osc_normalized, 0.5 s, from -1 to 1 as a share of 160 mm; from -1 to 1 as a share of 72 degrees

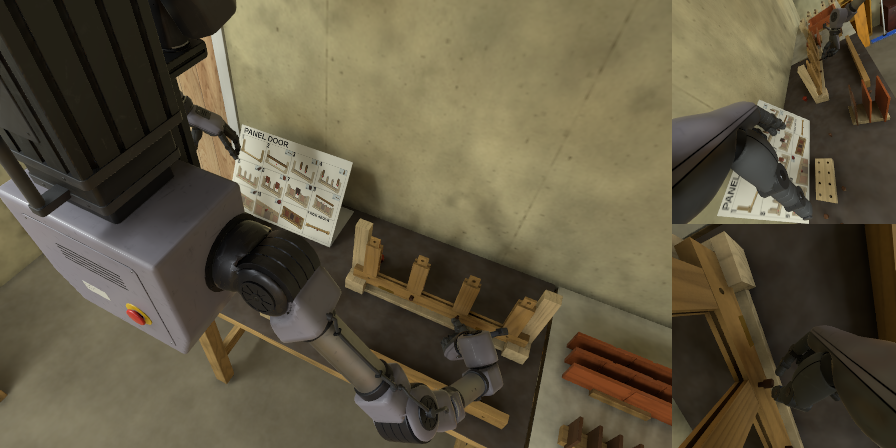R 432 -506 66, 78 49 -38, -25 -30 -92, 5, tips 14 32 125, 22 61 125, 5 44 65, -12 42 58, -28 40 52. L 440 260 374, 0 1 -100, -50 87 1, 96, tips 15 12 123, 26 -105 124, 5 -106 125, -16 -106 122, -40 -102 103. Base. Camera -253 -454 1141, 60 29 -74, 46 -89 2

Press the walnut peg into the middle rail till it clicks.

[0.003, -0.003, 0.003, 0.005, 0.004, 0.006, 1.00, -0.001, 0.030, 0.001, -0.002, -0.033, 0.000, 0.000, 0.000, 0.000, 0.000, 0.000, 0.000, 0.000, 0.000, 0.000, 0.000, 0.000, 0.000, 0.000, 0.000, 0.000, -1.00, 0.000, 0.000, 0.000, 0.000, 0.000, 0.000, 0.000, 0.000, 0.000, 0.000, 0.000, 0.000, 0.000, 0.000, 0.000, 0.000, 0.000, 0.000]
